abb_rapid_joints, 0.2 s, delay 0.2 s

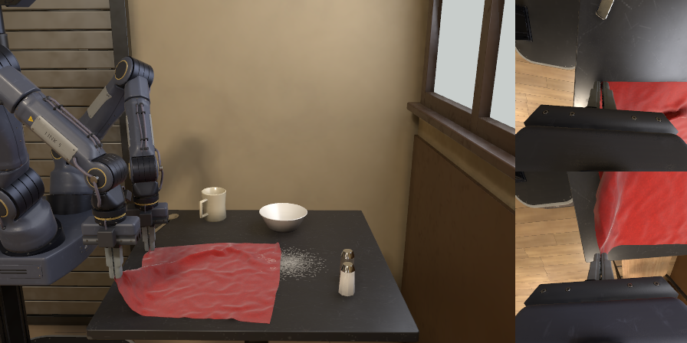R joints 20 11 -6 112 -22 50 -102, 356 -386 842, 0 0 -100, 100 0 0, 2. L joints -32 52 12 106 -38 43 -10, 351 -66 753, 0 -1 -100, 99 11 0, 4. Torso joints 412. Camera 687 -1366 1365, -2 96 -29, 100 2 -1
T_ROB_R: MoveAbsJ [19.8,11.1,-5.7,112.4,-22.3,49.9,-101.8], vmax, fine, tool0;
T_ROB_R: g_MoveTo 1.6;
T_ROB_L: MoveAbsJ [-31.7,52.4,12.3,105.8,-38.3,42.6,-10.3], vmax, fine, tool0;
T_ROB_L: g_MoveTo 4.0;
Set_torso [412.2];

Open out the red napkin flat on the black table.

T_ROB_R: MoveAbsJ [19.8,11.0,-5.7,112.4,-22.3,49.9,-101.8], vmax, fine, tool0;
T_ROB_R: g_MoveTo 0.0;
T_ROB_L: MoveAbsJ [-30.6,49.8,14.0,106.2,-37.1,45.5,-13.2], vmax, fine, tool0;
T_ROB_L: g_MoveTo 6.2;
